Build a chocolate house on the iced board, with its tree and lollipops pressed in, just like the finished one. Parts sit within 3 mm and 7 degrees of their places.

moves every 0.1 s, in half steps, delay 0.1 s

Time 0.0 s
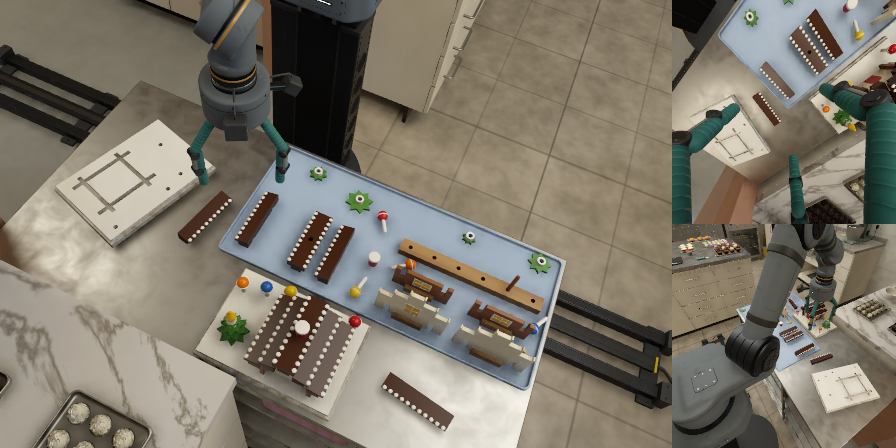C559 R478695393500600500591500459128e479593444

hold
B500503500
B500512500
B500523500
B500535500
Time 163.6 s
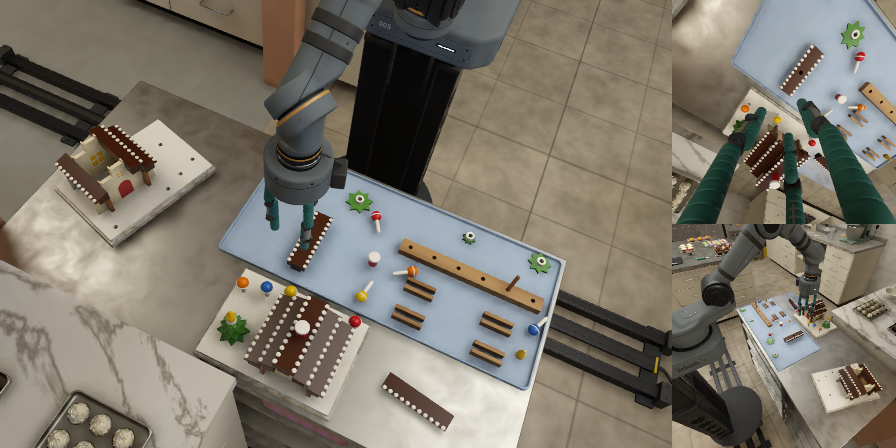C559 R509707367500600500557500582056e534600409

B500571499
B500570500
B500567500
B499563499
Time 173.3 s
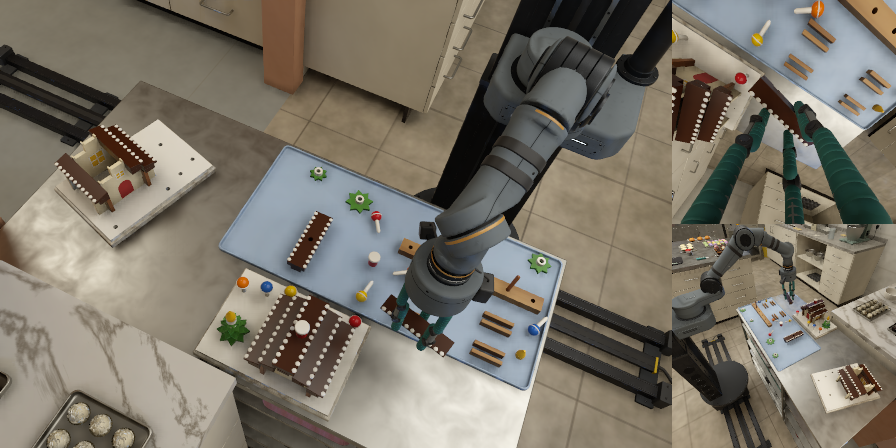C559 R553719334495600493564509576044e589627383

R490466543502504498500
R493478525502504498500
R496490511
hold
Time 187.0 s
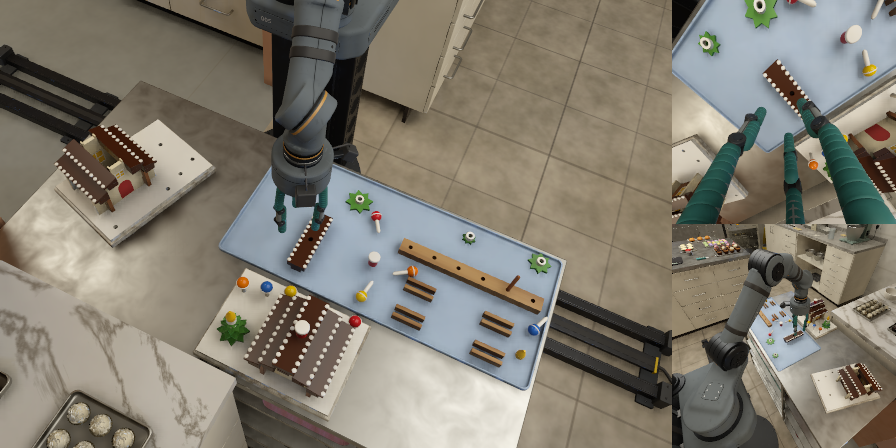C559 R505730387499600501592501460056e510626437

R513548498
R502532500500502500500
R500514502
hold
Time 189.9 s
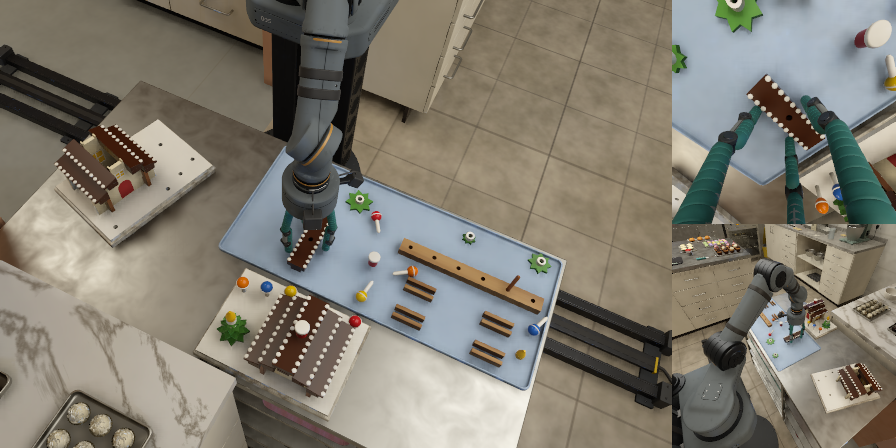C559 R507746388500600500591500459070e510633432

R500500500
hold
hold
hold
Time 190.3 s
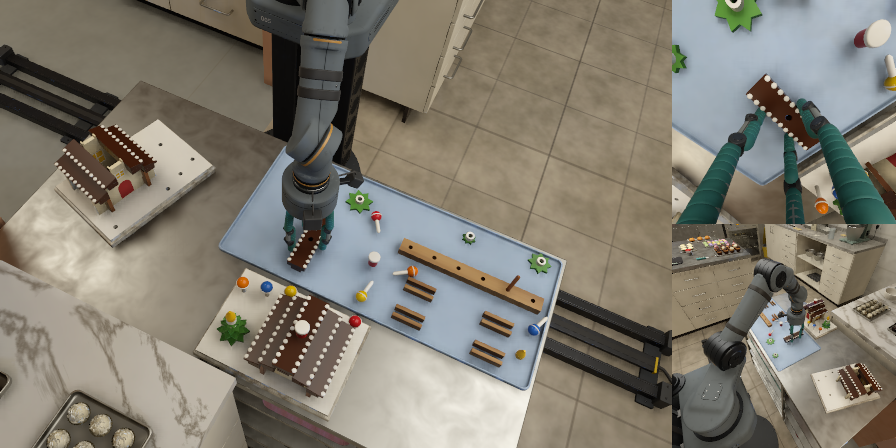C559 R507746388500600500591500459055e510633432

hold
R500500500500500500494
hold
hold
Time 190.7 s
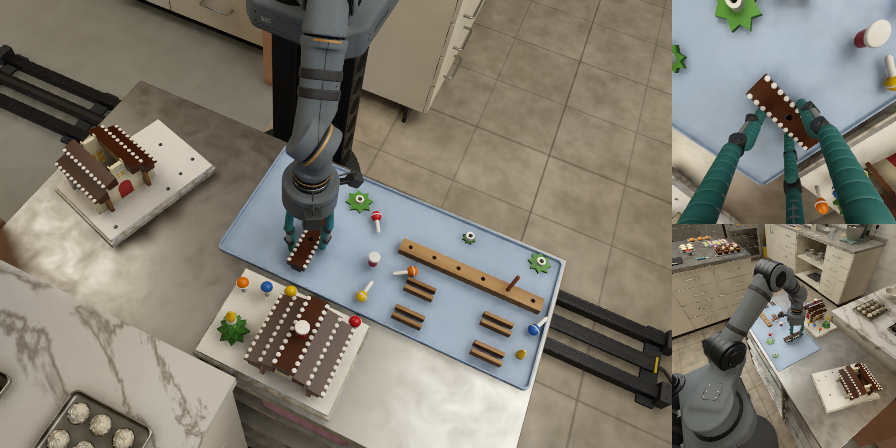C559 R507746388500600500591500459055e510633432

hold
hold
hold
hold
hold
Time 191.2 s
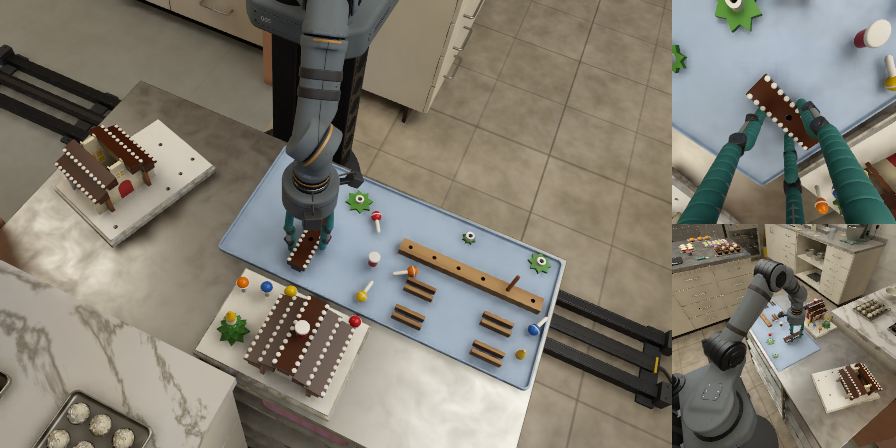C559 R507746388500600500591500459055e510633432

hold
hold
hold
hold
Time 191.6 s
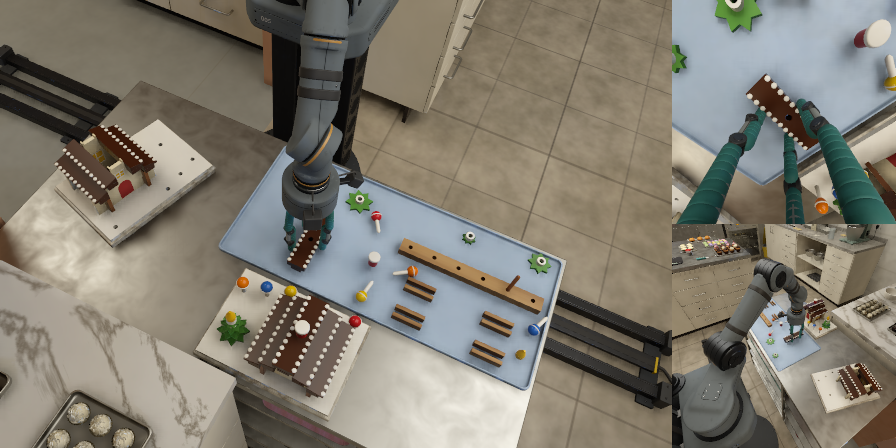C559 R507746388500600500591500459055e510633432

hold
hold
R500488500
R500474500
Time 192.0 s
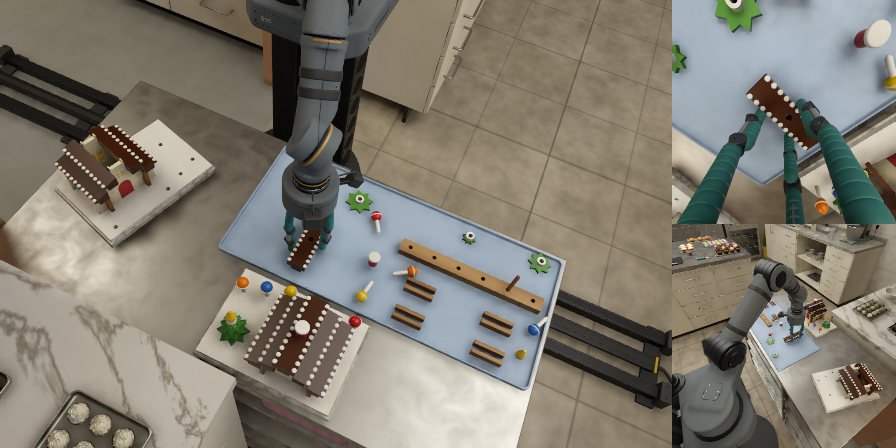C559 R507745388500600500591500459055e510632432

R498452500500498500500
R492434501500494500500e499472526
R473434505500486500500
R453446514500476500500
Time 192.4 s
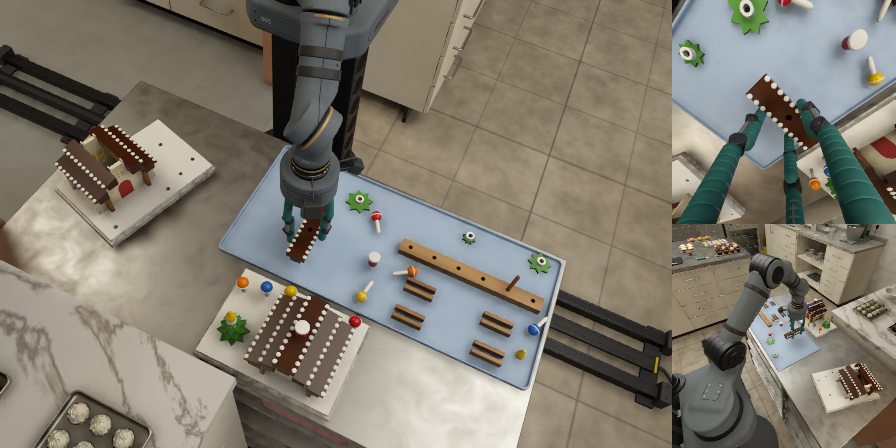C559 R505733388500600500593500464055e509626438

R438456517502468500500
R432458518502464500500
R432458518502464500500
R432458518502464500500
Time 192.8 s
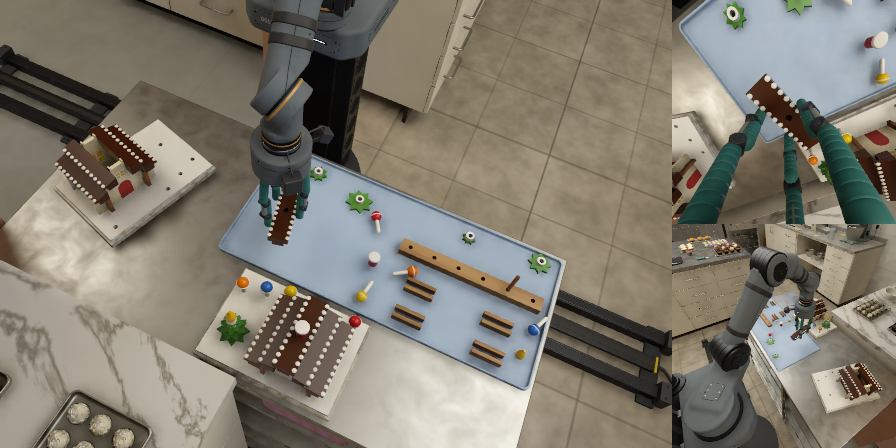C559 R491724392500600500599500489055e501620443

R432460518500464500500
R430460518500464498500
R429462520502464500500
R430464518502464500500
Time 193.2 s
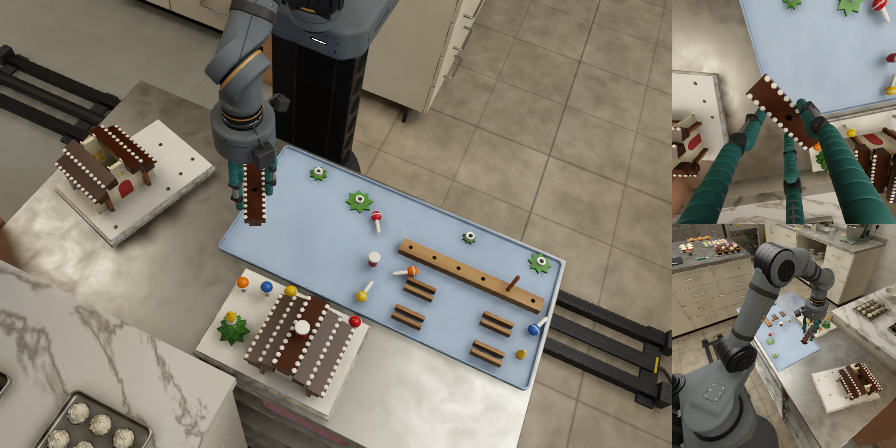C559 R477716396501600500599499513055e494617446

R427470519500466500500
R421476520500468500500
R411484522500472500500
R404492523500476500500
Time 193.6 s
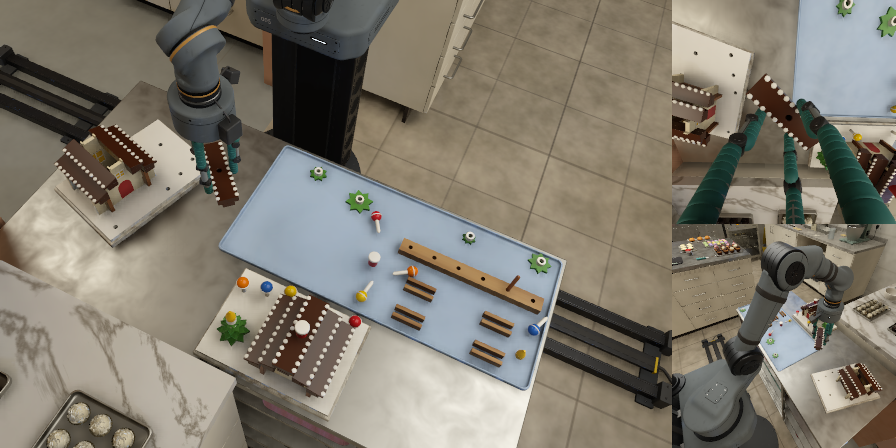C559 R461710400500600500593500537055e484614450

R404496523500478500500
R404496523500478500500
R404496523500478500500
R404496523500478502500
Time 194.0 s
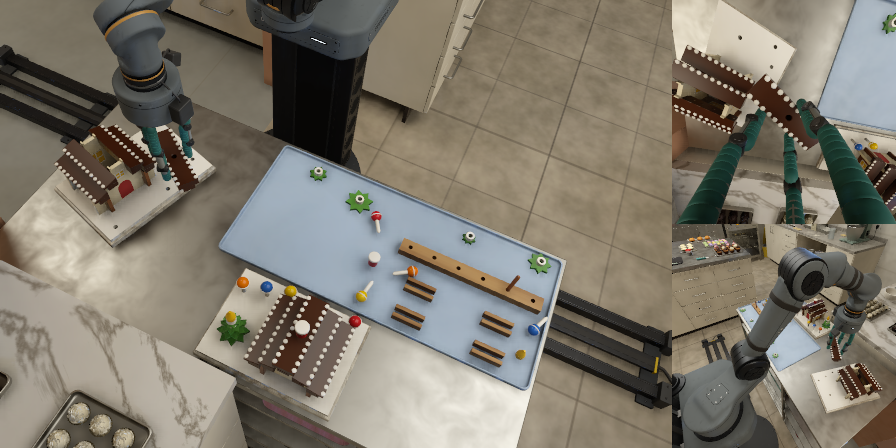C559 R438709406501600500584499554055e468615452

R404498525500476502500
R404498527500476500500
R404500527500478500500
R406502524500480500500e440524503
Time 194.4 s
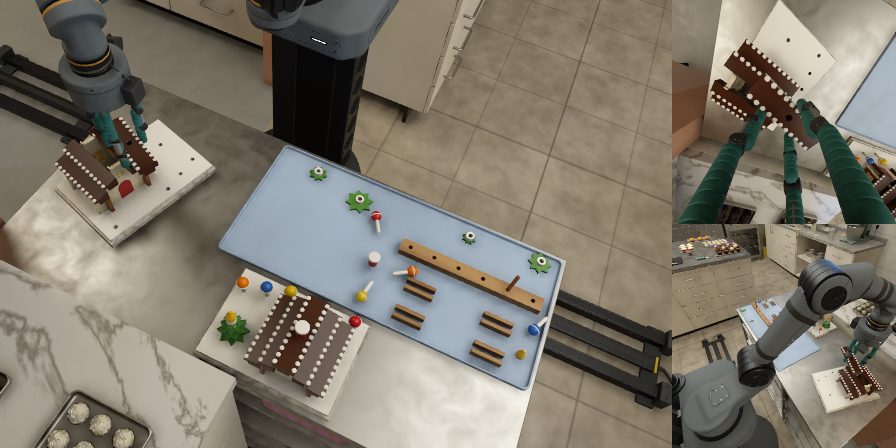C559 R419708411501600501575499567055e457618453

R428514517500482500500
R451528511500488502500
R477532506
R493526503500498502500
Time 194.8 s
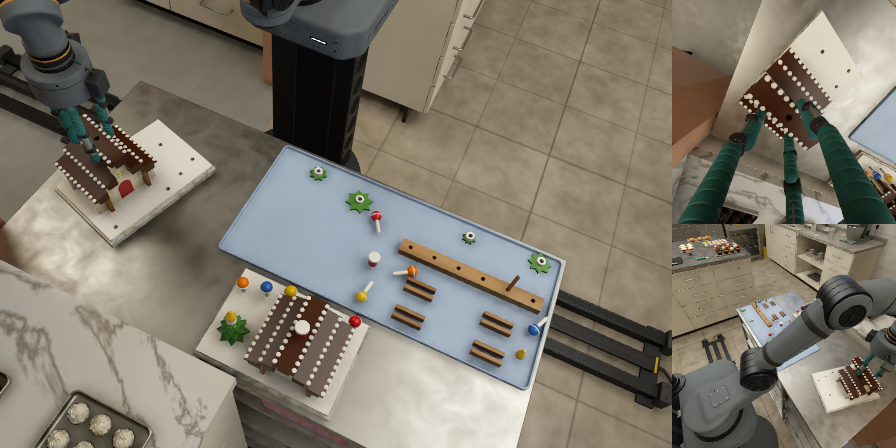C559 R405713414501600501567499575055e446623453

R500512500
hold
hold
hold
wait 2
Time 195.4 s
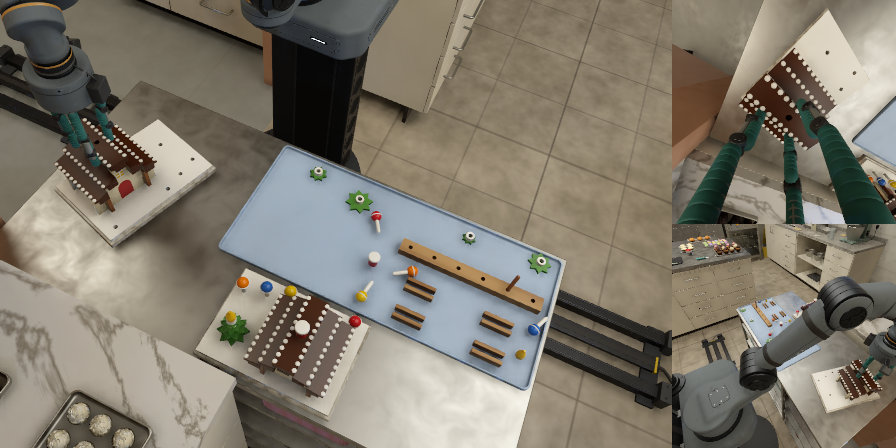C559 R405715414500600501566499575054e445623453

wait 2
R502504500
R502506500
R502506500
R500504500
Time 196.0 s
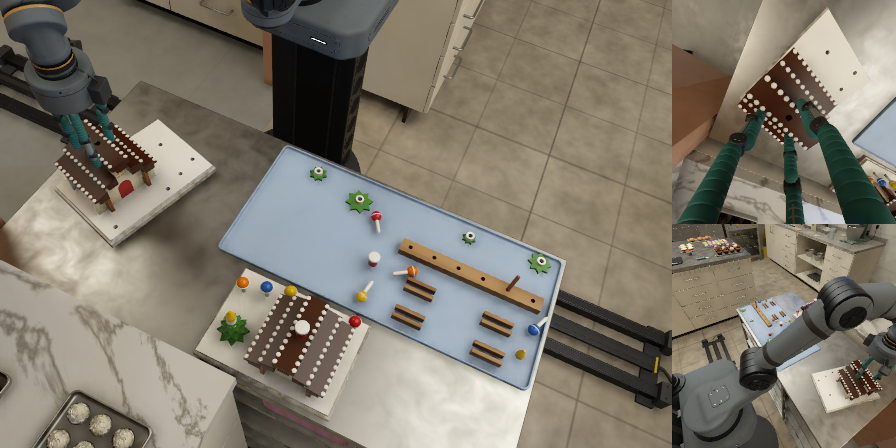C559 R405716414500600501566499575054e445624453

R500504500
hold
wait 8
R500500502
R500502502
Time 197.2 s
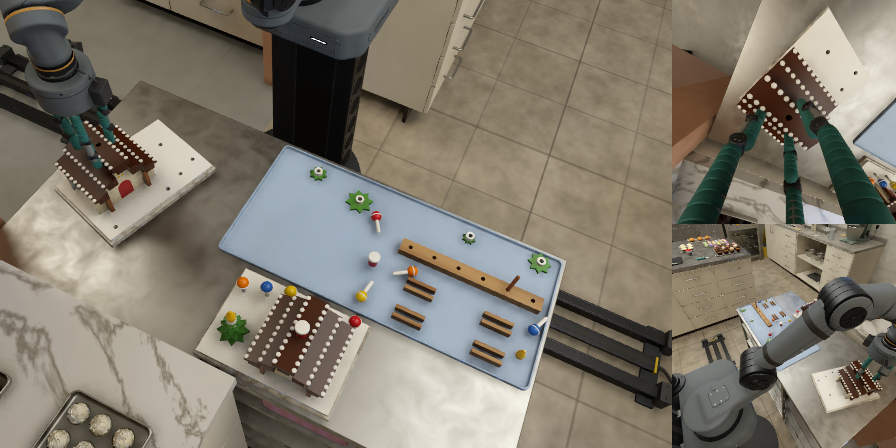C559 R405717414500600501566499575054e445624453

R500504500
R500506500
R500506500
hold
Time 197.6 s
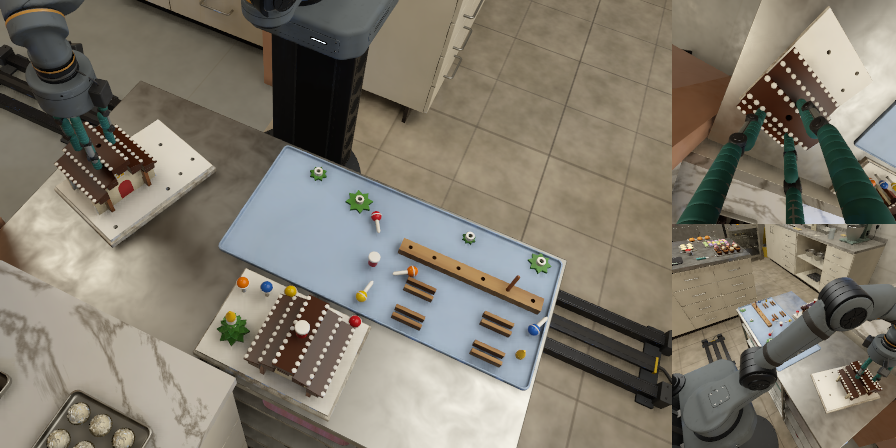C559 R405718414500600501566499575054e445624453

R502500500
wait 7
R500498500500500500515
R500498500500500500513
hold
hold
hold
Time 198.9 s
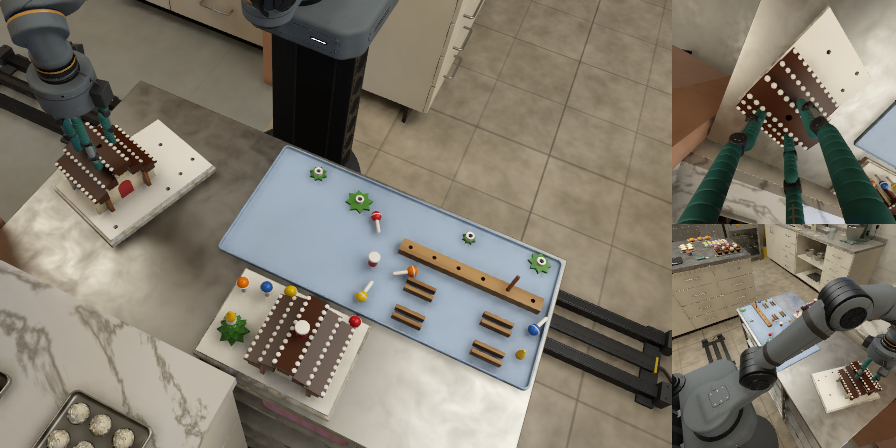C559 R405718414500600501566499575054e445624453

hold
hold
hold
hold
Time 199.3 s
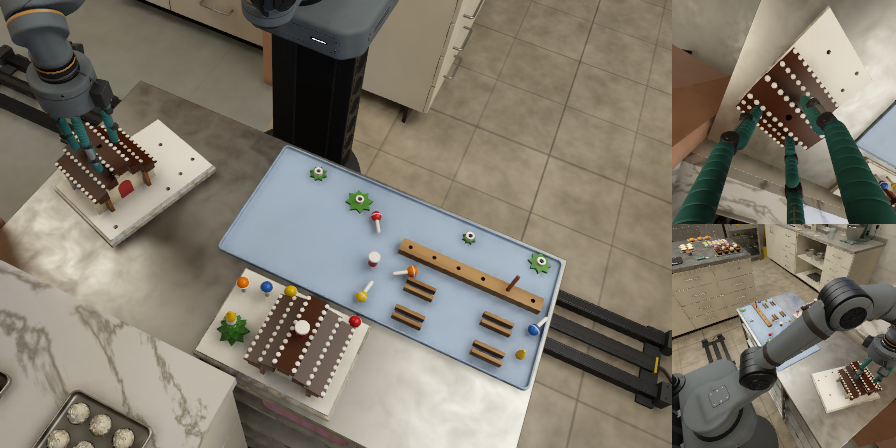C559 R405718414500600501566499575068e445624453

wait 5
R500490500
R502476500
R506456499
R515444497
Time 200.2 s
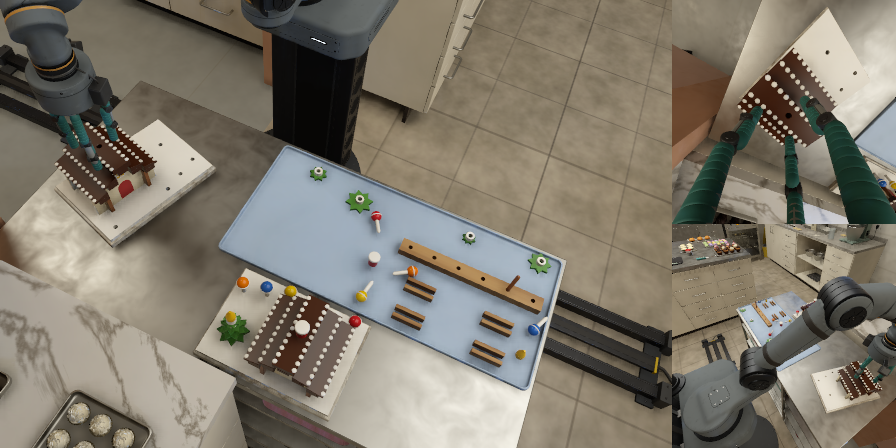C559 R406715414500600501566499575068e445623453

R541454489
R568474484
R589494480
R597504479500500500468
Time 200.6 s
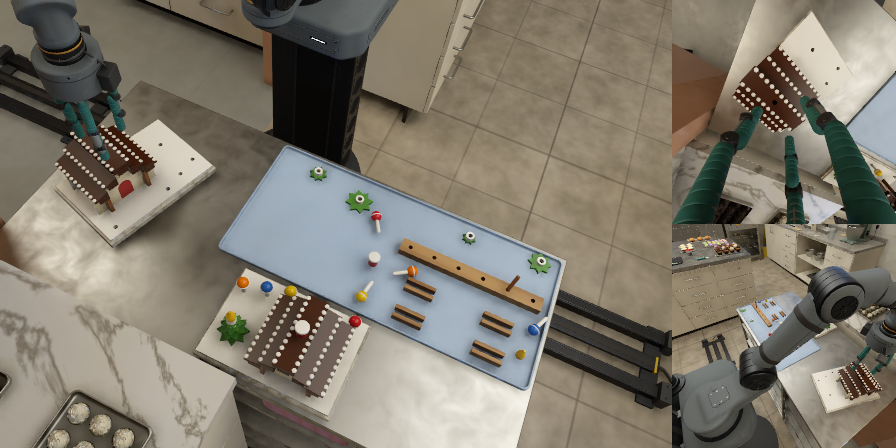C559 R416706412500600500566500575068e456617454

R599508479
R599506479
R599506479
R598508477
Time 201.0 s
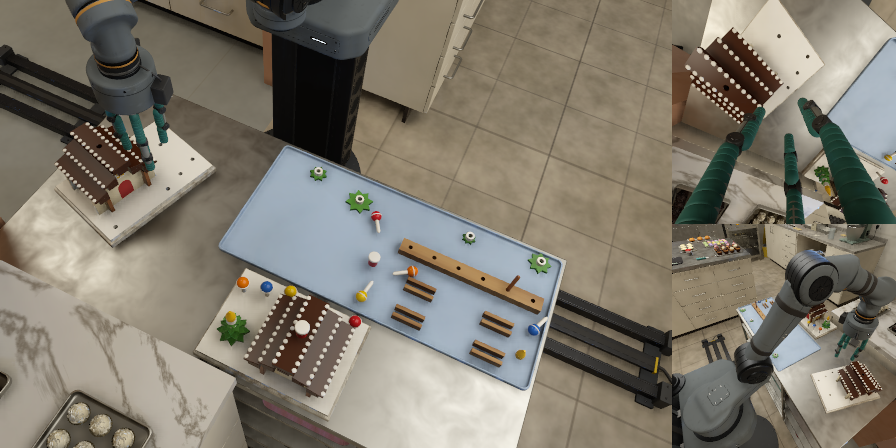C559 R438708407500600500566500575051e470614454

R598508477
R596510477
R594514474
R591520472500498500500e556508482
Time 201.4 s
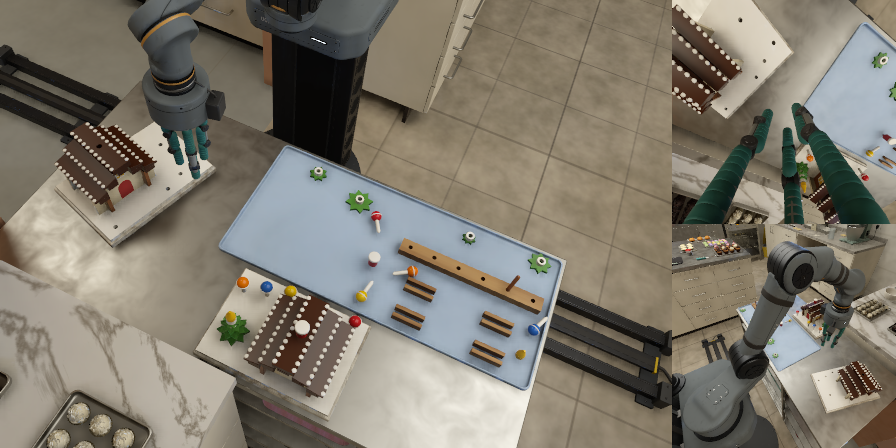C559 R459710402500600500566500575036e482613452

R592520472
R593518470
R593516470
R591518472
